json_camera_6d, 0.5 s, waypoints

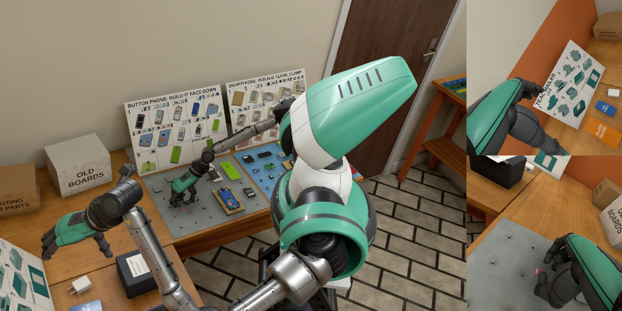R -190 191 1700, -5 86 51, -91 18 -38, 7, tips 18 32 107, 18 63 108, 6 43 74, -10 40 66, -21 39 60. L -326 201 960, -10 76 64, 99 13 0, 96, tips 15 12 123, 21 -106 124, 4 -106 125, -13 -107 122, -28 -104 102. Base. Camera 2098, 11 -76 -64
{"right": {"position": [-0.190, 0.191, 1.700], "rotation": [0.422, 0.476, -0.771, -0.906, 0.179, -0.385], "gripper": 0.007, "thumb": [0.018, 0.032, 0.107], "index": [0.018, 0.063, 0.108], "middle": [0.006, 0.043, 0.074], "ring": [-0.010, 0.040, 0.066], "little": [-0.021, 0.039, 0.060]}, "left": {"position": [-0.326, 0.201, 0.960], "rotation": [0.085, -0.639, 0.764, 0.991, 0.135, 0.003], "gripper": 0.096, "thumb": [0.015, 0.012, 0.123], "index": [0.021, -0.106, 0.124], "middle": [0.004, -0.106, 0.125], "ring": [-0.013, -0.107, 0.122], "little": [-0.028, -0.104, 0.102]}, "base": [0.000, 0.000, 0.000]}

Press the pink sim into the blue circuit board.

{"right": {"position": [-0.191, 0.199, 1.707], "rotation": [0.419, 0.483, -0.769, -0.907, 0.187, -0.377], "gripper": 0.007, "thumb": [0.018, 0.032, 0.106], "index": [0.018, 0.063, 0.107], "middle": [0.006, 0.043, 0.075], "ring": [-0.010, 0.040, 0.067], "little": [-0.021, 0.039, 0.060]}, "left": {"position": [-0.326, 0.201, 0.960], "rotation": [0.085, -0.639, 0.764, 0.991, 0.135, 0.003], "gripper": 0.096, "thumb": [0.015, 0.012, 0.123], "index": [0.021, -0.106, 0.124], "middle": [0.004, -0.106, 0.125], "ring": [-0.013, -0.107, 0.122], "little": [-0.028, -0.104, 0.102]}, "base": [0.000, 0.000, 0.000]}
